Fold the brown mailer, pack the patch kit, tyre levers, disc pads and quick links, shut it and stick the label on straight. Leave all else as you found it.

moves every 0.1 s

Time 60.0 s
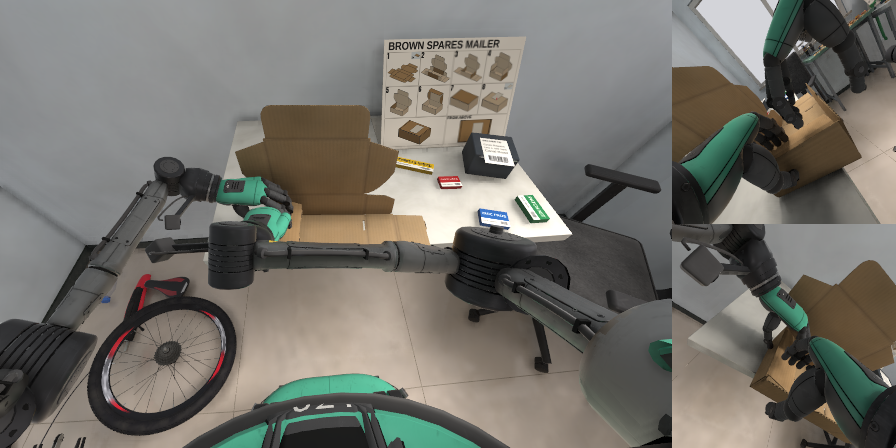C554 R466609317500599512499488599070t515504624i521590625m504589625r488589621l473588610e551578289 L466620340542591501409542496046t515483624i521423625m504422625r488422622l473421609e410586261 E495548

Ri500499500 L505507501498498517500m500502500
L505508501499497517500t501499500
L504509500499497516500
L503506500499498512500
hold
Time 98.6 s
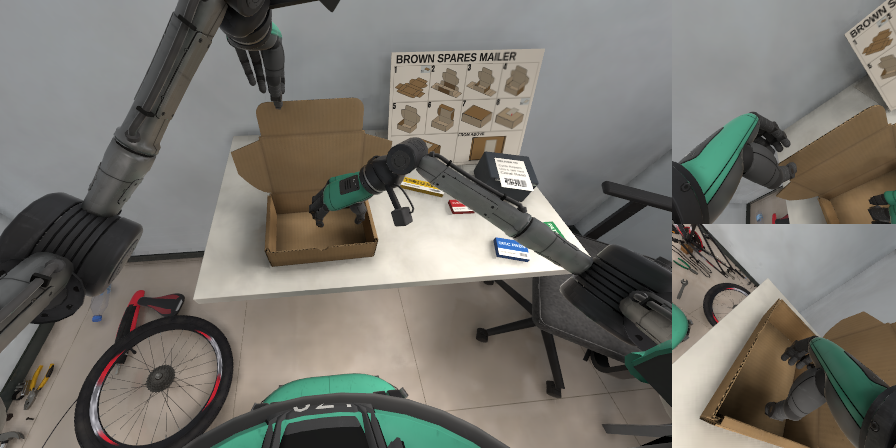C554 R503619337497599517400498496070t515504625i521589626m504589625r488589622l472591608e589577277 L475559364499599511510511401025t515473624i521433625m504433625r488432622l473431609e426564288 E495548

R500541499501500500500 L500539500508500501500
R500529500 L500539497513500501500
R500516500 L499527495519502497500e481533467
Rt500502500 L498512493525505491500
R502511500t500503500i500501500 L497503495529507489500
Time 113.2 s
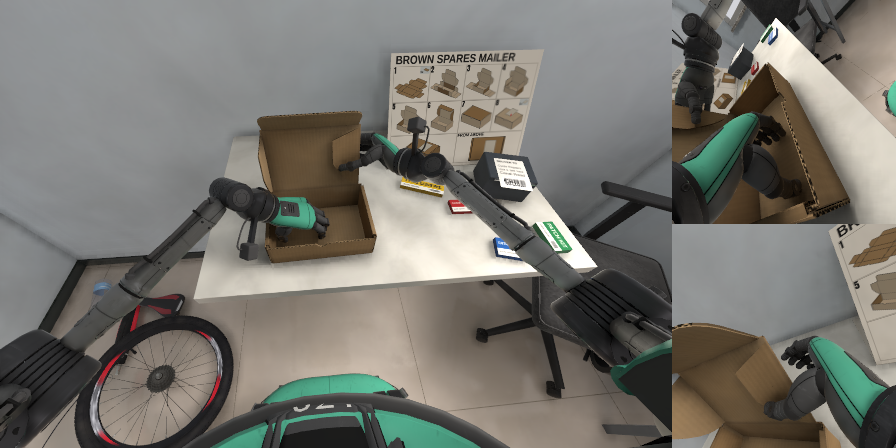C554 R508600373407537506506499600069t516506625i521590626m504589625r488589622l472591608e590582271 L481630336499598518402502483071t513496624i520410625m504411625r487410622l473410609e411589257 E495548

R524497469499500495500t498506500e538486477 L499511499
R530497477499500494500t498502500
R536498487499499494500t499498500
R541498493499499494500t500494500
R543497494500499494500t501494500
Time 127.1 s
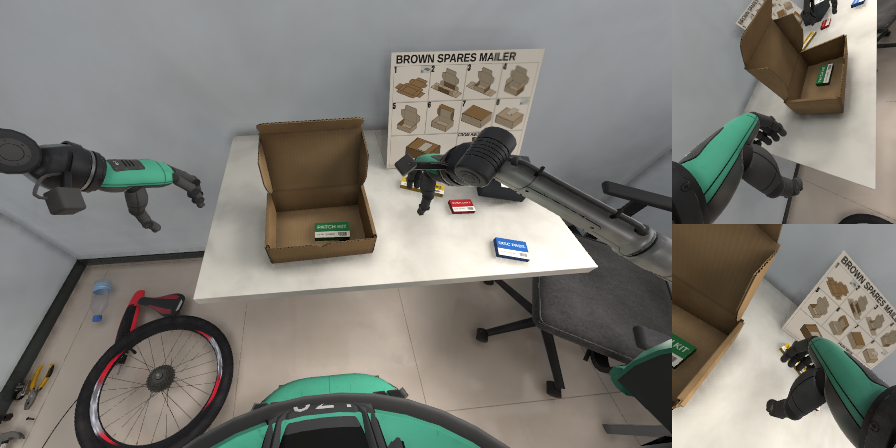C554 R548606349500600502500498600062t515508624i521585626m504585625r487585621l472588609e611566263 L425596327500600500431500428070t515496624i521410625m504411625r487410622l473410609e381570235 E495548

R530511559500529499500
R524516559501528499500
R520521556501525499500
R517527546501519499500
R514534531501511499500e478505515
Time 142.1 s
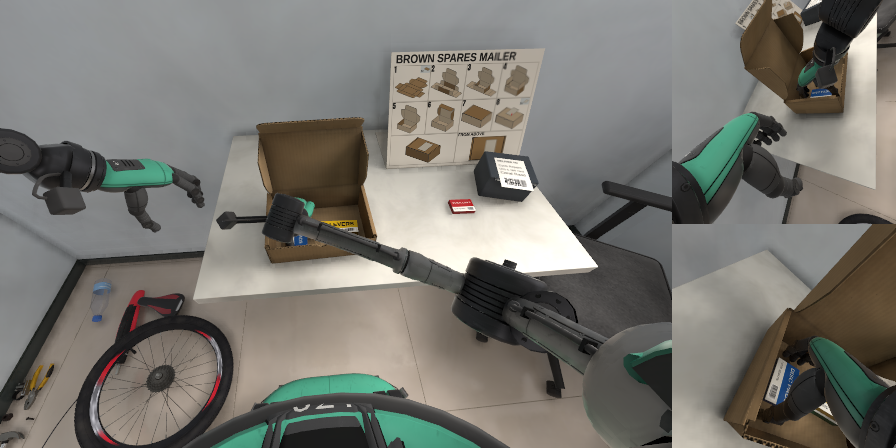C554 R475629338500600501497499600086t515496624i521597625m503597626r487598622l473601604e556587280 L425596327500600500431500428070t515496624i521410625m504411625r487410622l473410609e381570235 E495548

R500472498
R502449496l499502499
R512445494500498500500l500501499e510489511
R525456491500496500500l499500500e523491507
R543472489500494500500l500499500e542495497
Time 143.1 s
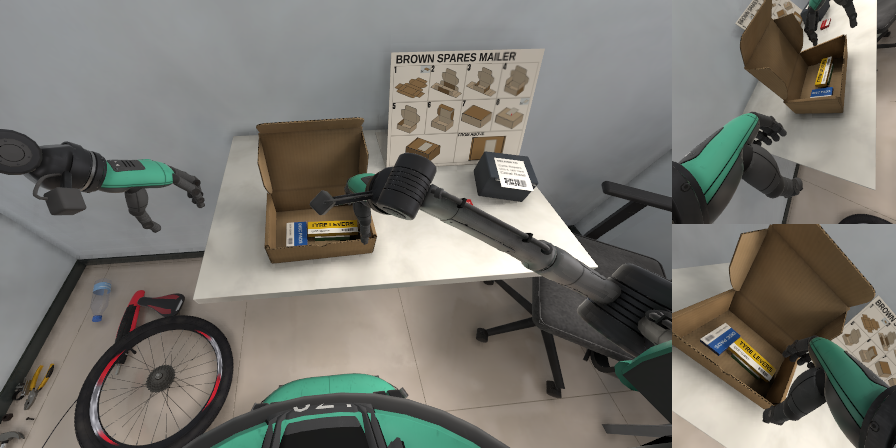C554 R515604330499600502477498597086t515496624i521597625m503598626r487598622l473594607e594578272 L425596327500600500431500428070t515496624i521410625m504411625r487410622l473410609e382570235 E495548

R566501507499493499500e557465467
R565501513500497498500e547462470
R563501519500502498500
R561502524501507497500
R561504529501511496500
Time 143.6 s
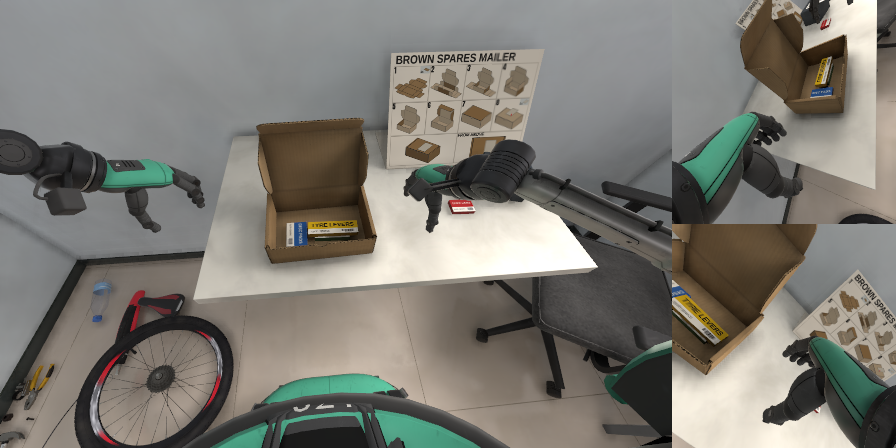C554 R549605338503600503479498598086t515496624i521597625m503598626r487598622l472598606e616561257 L424597327500600500431500428070t515496624i521410625m504411625r487410622l473410609e381570235 E495548

R560505532501513495500
R556508534501514495500
R552511535502513495500
R547517534501512495500
R543523531501511495500
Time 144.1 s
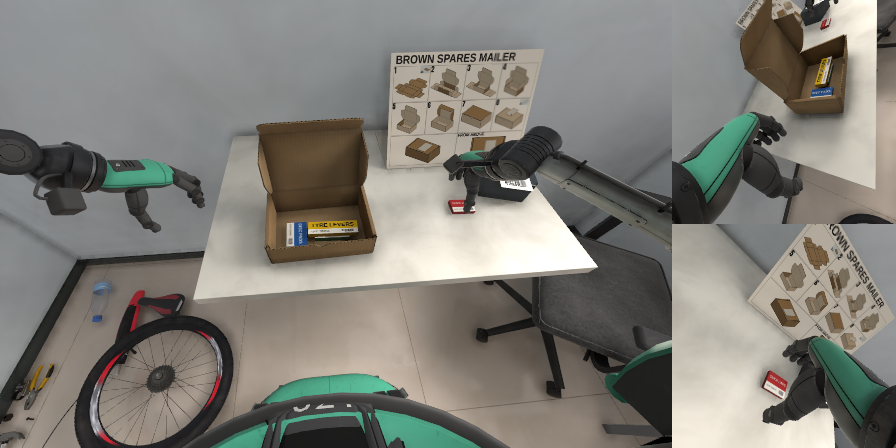C554 R577611356512599502502498600086t515496624i521597625m503598626r487598622l472598606e617559257 L425596327500600500431500428070t515496624i521410625m504411625r487410622l473410609e381570235 E495548

R533532521501507497500
R522535511
R511525503501501499500
hold
hold
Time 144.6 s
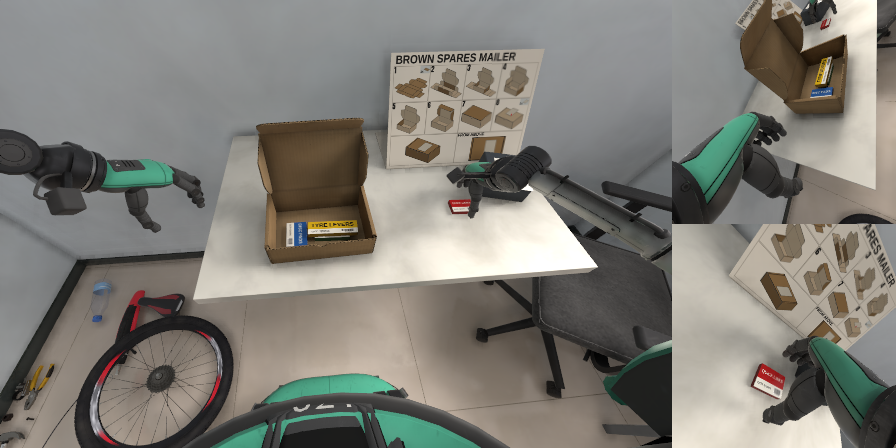C554 R586623360514599502506497600086t515496624i521597625m503598626r487598622l472598606e614564258 L425596327500600500431500428070t515496624i521410625m504411625r487410622l473410609e381570235 E495548

R499500500
R499502500t500503500i500497500m501498500r500498500l500498501
R499510500t500506500i500495500m501495500r500496500l500496502
R498518499r500495500l500496502e498504501
R497517499t500505500i500496500m500495500r500495500l500496502
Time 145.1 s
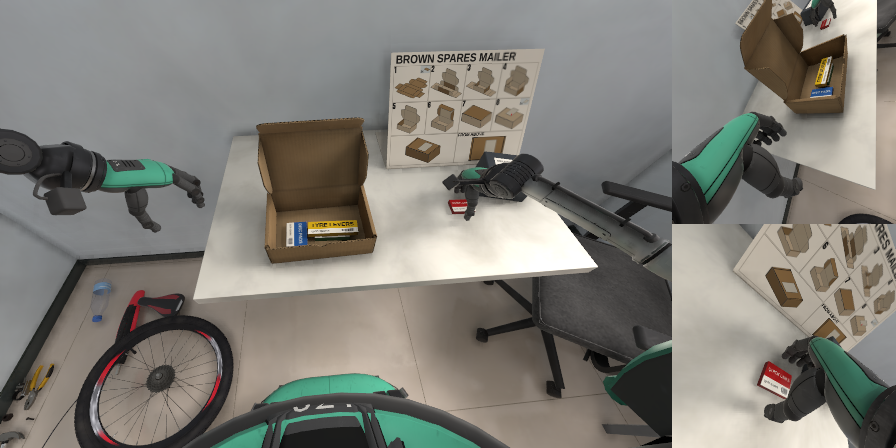C554 R585628360514599502506497600076t515502624i521592625m504593626r487593622l472594608e613565258 L425596327500600500431500428070t515496624i521410625m504411625r487410622l473410609e381570235 E495548

R498510500t500505500i500495500m500495500r500495500l500496502
R500505499t500505500i500495500m500495500r500495500l500496501
R500502499t500505500i500495500m500495500r500495500l500495501
Rt500505500i500495500m500495500r500495500l500497500
Rt500505500i500495500m500495500r500495500l500500499
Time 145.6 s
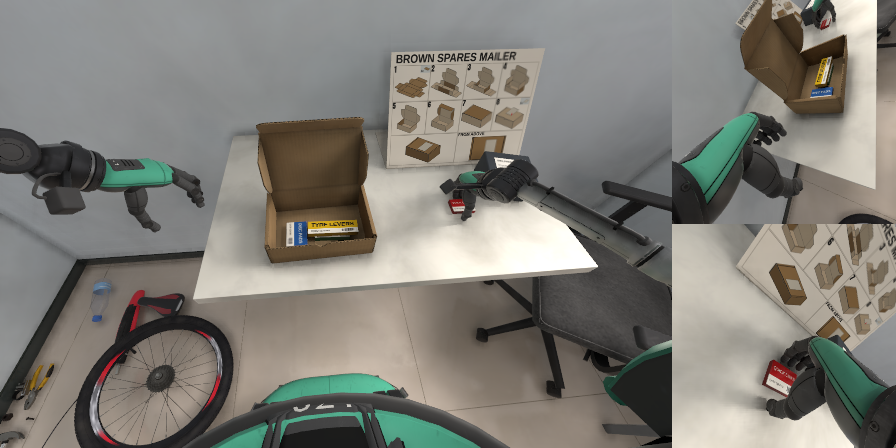C554 R585630360514599502506497600060t515509624i521584625m504585626r488585622l473583611e613566258 L425596327500600500431500428070t515496624i521410625m504411625r487410622l473410609e381570235 E495548

Rt500505500i500495500m500495500r500495500l499502499
Rt500504500i500495500m500495500r500495500l499503498
Rt500504500i500495500m500495500r500495500l499503498
Rt500504500i500495500m500495500r500495500l499506498
Rt500504500i500495500m500495500r500495500l499508498
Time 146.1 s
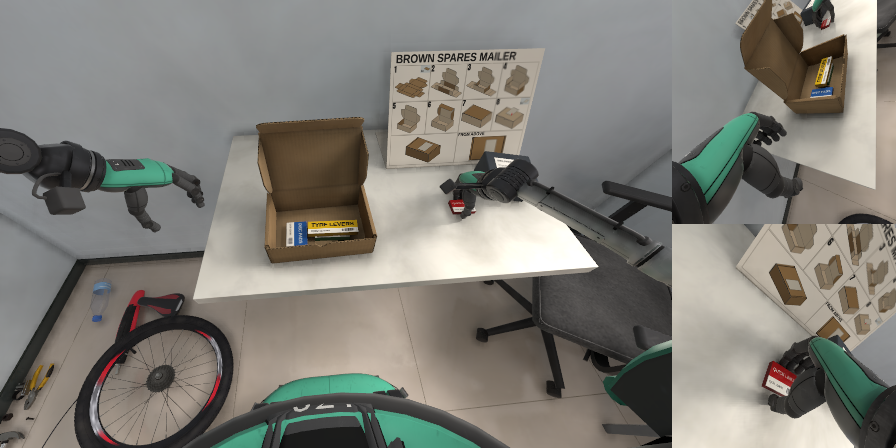C554 R585629360514599502506497600046t515516624i521576625m504577626r488577622l473584611e613566258 L425596327500600500431500428070t515496624i521410625m504411625r487410622l473410609e381570235 E495548

Rt500504500i500495500m500495500r500495500
Rt500504500i500495500m499495500r500495500
Rt500504500i500495500m499494500r500495500
R500499500t500499500i500499500m500499500r500494500
R500498500t500506499i500497499m500499499
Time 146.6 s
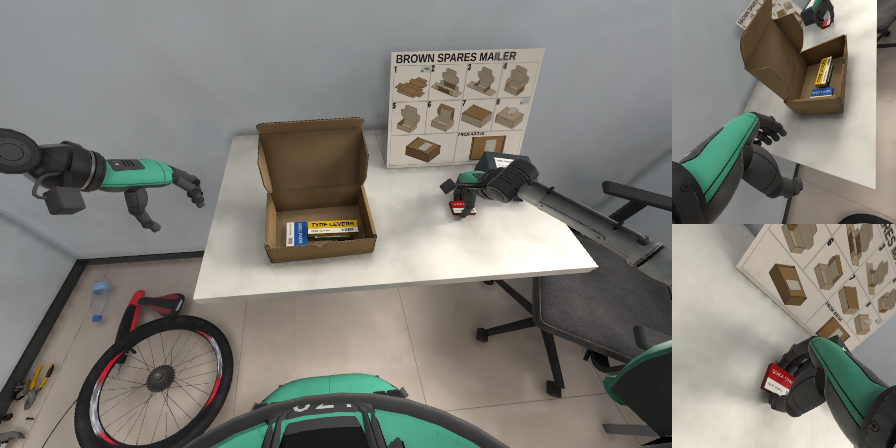C554 R585629360514599502506497600041t515517625i521571626m504573626r488569622l472590609e613566258 L425596327500600500431500428070t515496624i521410625m504411625r487410622l473410609e381570235 E495548

R500490500t501514498i500495499m500497499
R500473500t501519496i500492498m500496498r500497499
R496460497500498500500
R487459490500496500500t500517497i499490498m501494499r500496499
R475465481500494500500
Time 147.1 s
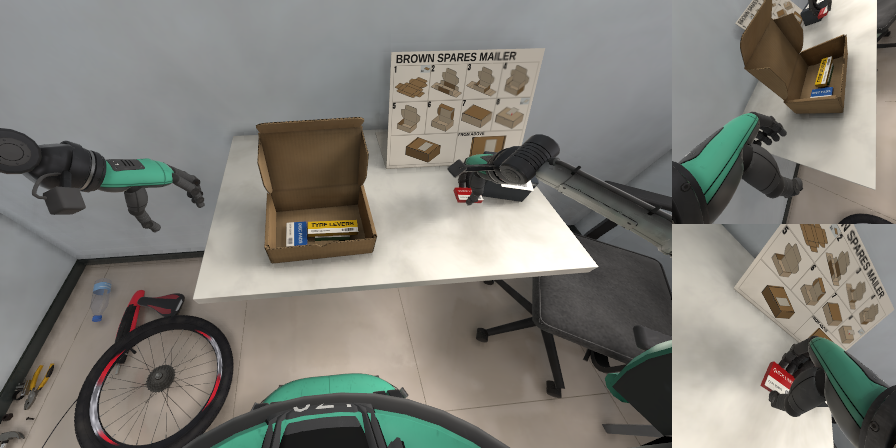C554 R581614357514599503503496600037t516520624i521571625m504572626r487568622l472590609e616560257 L425596327500600500431500428070t515496624i521410625m504411625r487410622l473410609e381570235 E495548

R462472471500491500500
R452479465499489500500i500490498
R445485465499488500500
R440491468499487500500
R437495471499487501500
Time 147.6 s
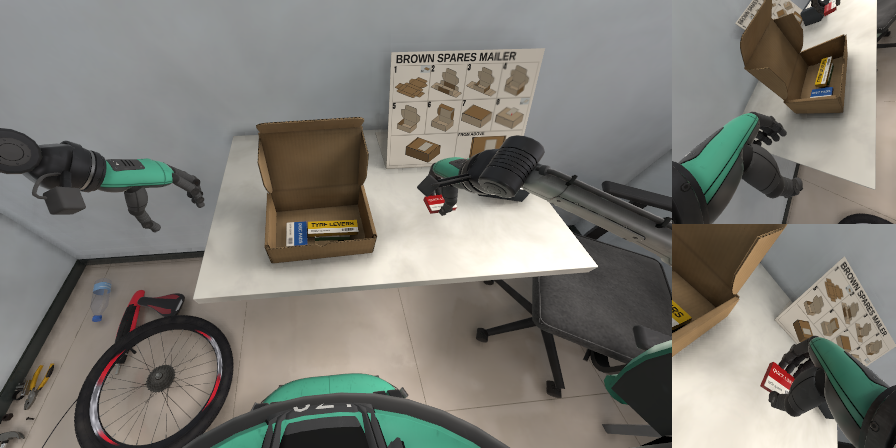C554 R554605341514599506482496598037t516519624i521571625m504572626r487568622l472590609e617559257 L425596327500600500431500428070t515496624i521410625m504411625r487410622l473410609e381570235 E495548

R436497473499489501500t499518496i500491498e480523517
R436498477500492500500
R435499481500497500500
R434501487499503500500
R432500493500507500500
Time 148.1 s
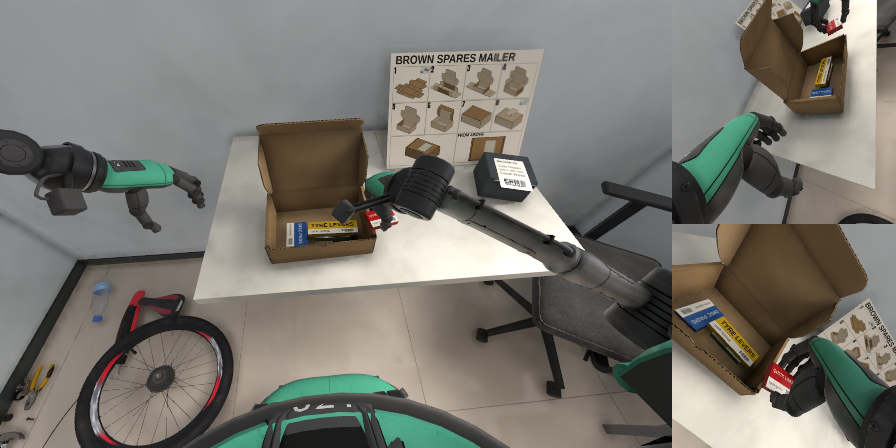C554 R520605332513599506477497597037t514520624i521571625m504572626r487565621l472590609e599576269 L425597327500600500431500428070t515496624i521410625m504411625r487410622l473410609e381570235 E495548

R432501498500509500500e432524533
R432503502500509500500e430515529
R433505506500510500500e429509524
R435508508500510501500e431504517
R441512509500508501500
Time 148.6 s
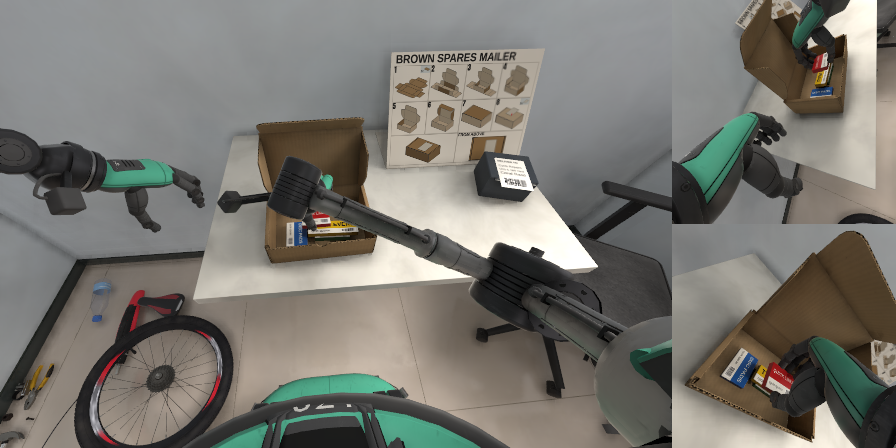C554 R485608334514599503494498600037t514520624i521571625m504572626r487565621l472590609e562583284 L425596327500600500431500428070t515496624i521410625m504411625r487410622l473410609e382570235 E495548

R453520509501506500500
R473535508501504500500
R489542506
R498537504
R501524502
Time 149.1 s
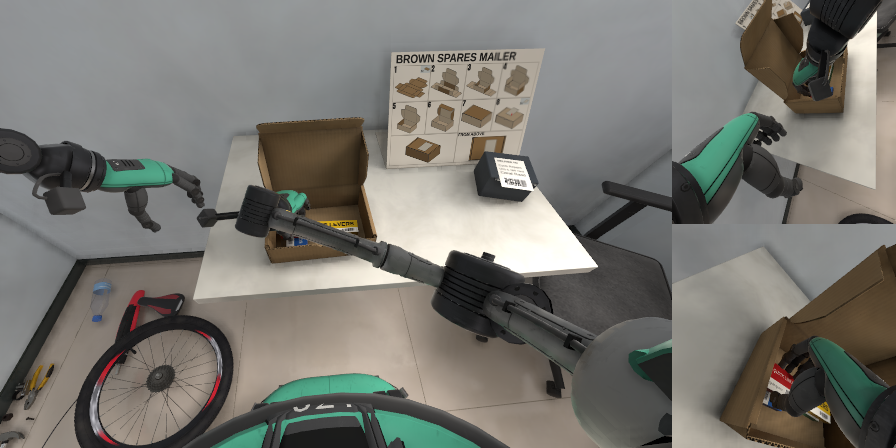C554 R474624338515599503499497600037t514520624i521571625m504572626r487565621l472590609e548585282 L424596327500600500431500428070t515496624i521410625m504411625r487410622l473410609e381570235 E495548

R501512500500500501500t502517497m500494498r500499500
R501504500
hold
hold
Rt501510498i500494499m500496499 Lt500493500i500505500m500505500r500504500l500504500
Rt500502500i500499500m500499500 Li500510500r500509500l500504500
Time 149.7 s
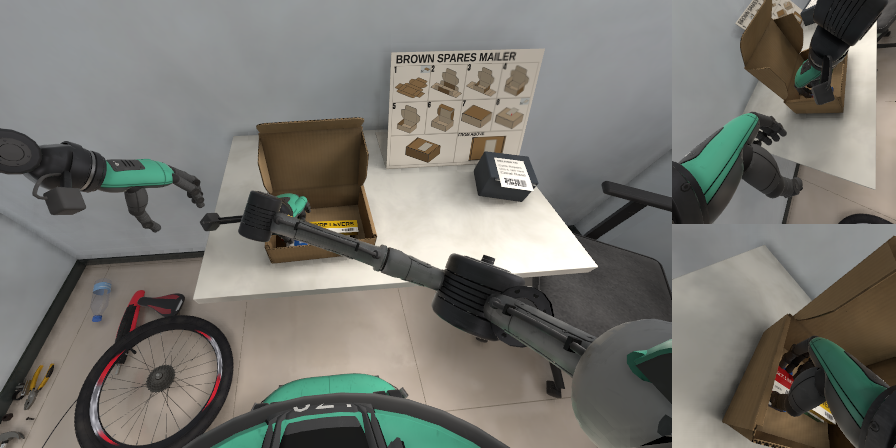C554 R474625338514599504499497600037t515519624i521571625m504572626r487564621l472590609e548586281 L425596327500600500431500428067t515494624i521412625m504412625r487411622l473412609e381570235 E495548

Rt500499500i500501500m500501500r500501500l500501500 Lt500494500i500505500m500505500r500504500
Rt500499500i500502500m500502500r500502500l500502499 Lt500495500i500505500m500505500r500505500l499499499
Rt500499500i500502500m500502500r500503500l500503499 Lt500498500i500501500m500500501l499498498
Rt500498500i500502500m500503500r500504500l500504499 Lt500488500i500507500m500502500l499501498
Rt500493500i500508500m500507500r500512501l500506498 Lt500500501i500501500m500501500l499497498
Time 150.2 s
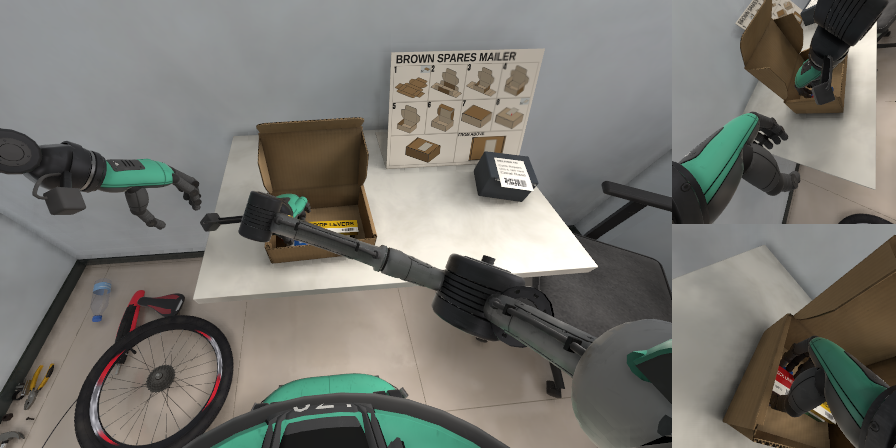C554 R474626338514599503499497600043t515517625i521574626m504575626r488566620l472592608e548586281 L425596327500600500431500428051t515485624i521421625m504418626r487419622l473417610e381570235 E495548

Rt500489500i500513500m500512500r500523501l500508496 Lt500490499i500506499m500505499l499501499
Rt500489500i500513500m500512500r501524501l500508496 Lt500504500i500498500m500502500l500501500
Rr500515500l500507497 Li500498500
Rr500504500l500502499
hold
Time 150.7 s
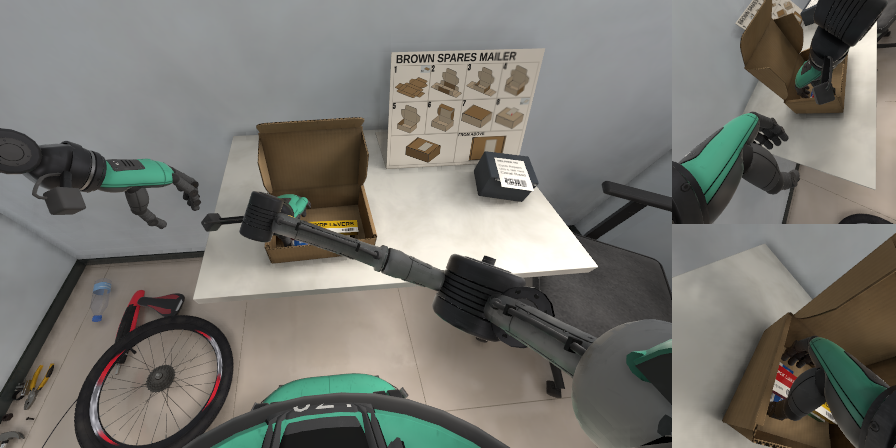C554 R474626338514599503499497600070t515504625i521589626m504589626r488591621l472601604e548586281 L425596327500600500431500428049t515485624i521421625m504421625r487420622l473418609e381570235 E495548

Rl500498501
Rr500499500l499499500
R500491499l499499500
R500471496l499499500e501493507
R504456494l499500500e504490510
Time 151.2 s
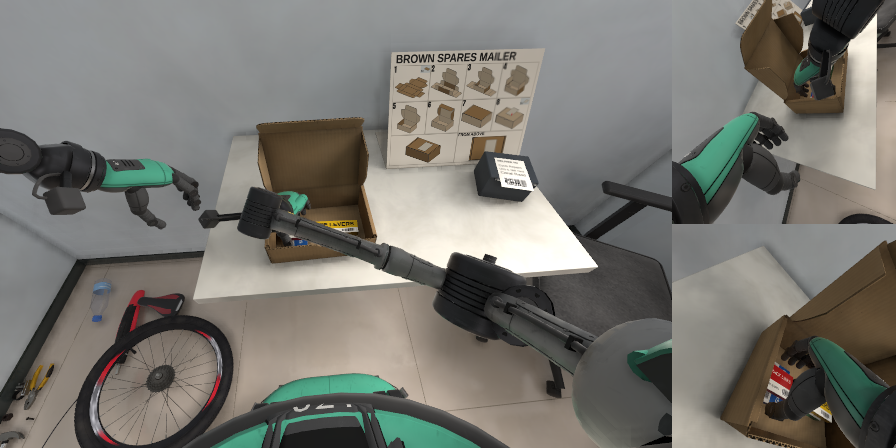C554 R474621337514599503499497600070t515504625i521589626m504589626r488590621l473594607e549585282 L425596327500600500431500428050t515485624i521421625m504421625r487420622l473418609e381570235 E495548

R513456493501500501500l499500500e512493508
R527466493501500502500l500499500 L506492499500497500500
R543480493501499503500 L519473499500488500500
R556490493501499504500 L531455499501480500500
R562495492501499504500l499502499 L536448498501477500500
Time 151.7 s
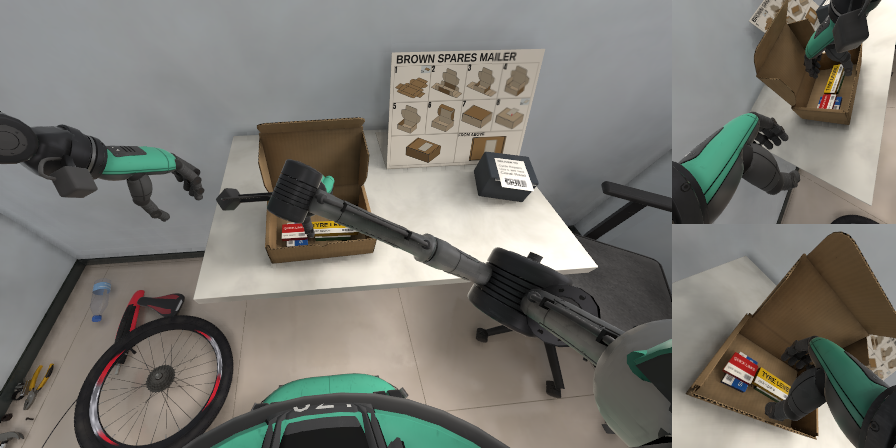C554 R491606333509599506498494600070t515504625i521589626m504589626r488590621l473589609e566585281 L431586327500600500443500418050t515485624i521421625m504421625r487420622l473418609e382568238 E495548

R563495493502498506500e568496476 L536450499500477500500
R562496497503497510500e575488467 L536455503500478500500
R562497503505497514500e579478456 L538462510500479499500
R563498507507496518500e580464447 L541471519500482499500
R558498510508494521500 L544481528500485500500
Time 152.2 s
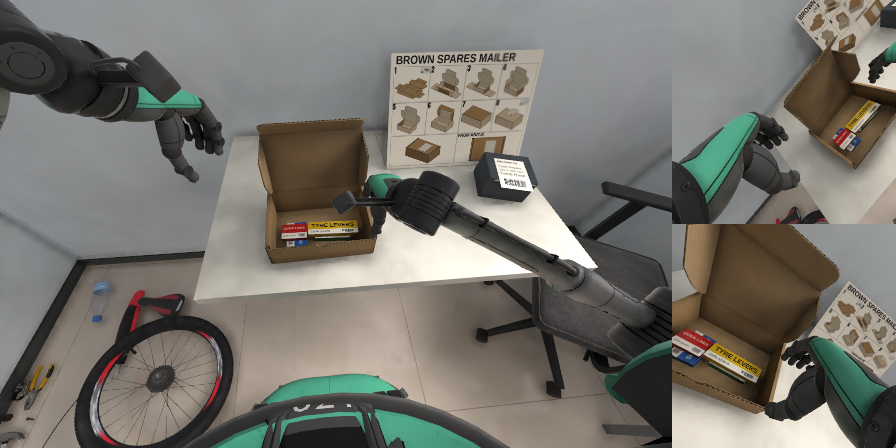C554 R523604333488598514495485599070t515504625i521589626m504589626r488590621l473588610e604576261 L451565330501600501478501402050t515485624i521421625m504421625r487420622l473418609e392567263 E495548

R545497513509493524500 L546490534501487500500
R527497517511493528500 L546494538501487500500
R508498521512492532500 L545497539500488500500
R497499520511492529500 L546497540501488500500
R497499512507496517500 L546498540501488500500
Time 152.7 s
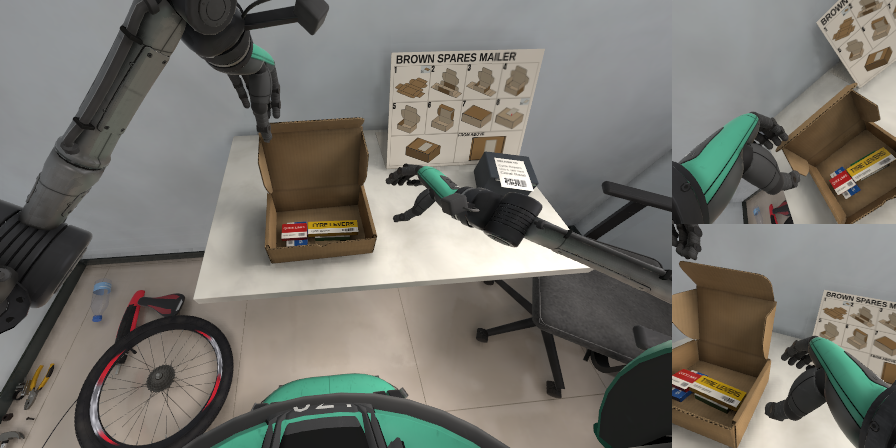C554 R532602342441577526494463593070t515504625i521589626m504589626r488590621l473588610e619562245 L475561349500600501501501400050t515486624i521421625m504421625r487420622l473418609e417561286 E495548

R499500504 L540498534501490500500
L522499518
L506500505
R499500500500500500500 L498501500501500499500
R499500500
